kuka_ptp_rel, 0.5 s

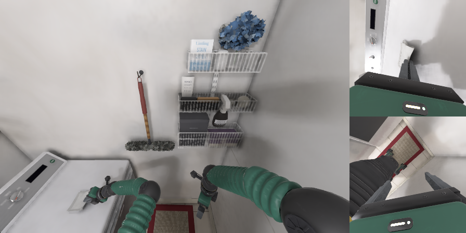R joints 15 15 25 129 -10 38 -42, 382 -148 1102, 0 0 -100, 87 -50 0, 110. L joints -23 93 -57 95 19 13 -5, 459 564 947, 0 83 -56, 0 -56 -83, 3. Torso joints 797. Base. Head 0 33. Camera 123 0 1804, 84 0 -55, 0 -100 0

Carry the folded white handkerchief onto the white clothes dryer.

R: PTP_REL {A1 0.01, A2 0.05, A3 -0.01, A4 -0.06, A5 -0.01, A6 0.03, A7 -0.01}
L: PTP_REL {A1 -0.18, A2 -0.01, A3 0.02, A4 0.25, A5 0.20, A6 -0.35, A7 0.26}
L: GRIP(22.4)
